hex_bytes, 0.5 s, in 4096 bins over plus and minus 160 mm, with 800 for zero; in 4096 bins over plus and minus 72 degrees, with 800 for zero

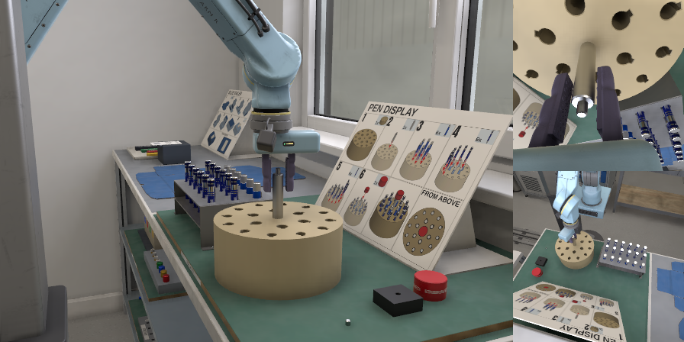R 23 183 785, 0 100 0, -99 0 -12, 25. Camera 350, 0 20 98, 100 0 0

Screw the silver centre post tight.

80A7DB7FD8008017CCA66
